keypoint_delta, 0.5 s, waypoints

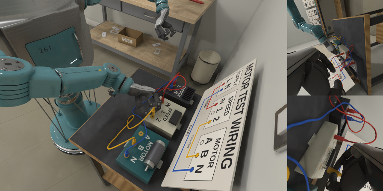R 79 505 329, 44 47 -76, 87 -2 49, 1, tips 18 34 106, 19 56 108, 7 45 63. L 164 415 716, 66 50 -57, 65 1 76, 12, tips 17 -28 106, 17 -66 108, 6 -44 74. Base. Camera 579, 5 77 64, 100 -7 0

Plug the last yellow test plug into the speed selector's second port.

R500509500503499503496500498t501507497i501493497m500500500 L500500500t500501500i500500500 B500500500
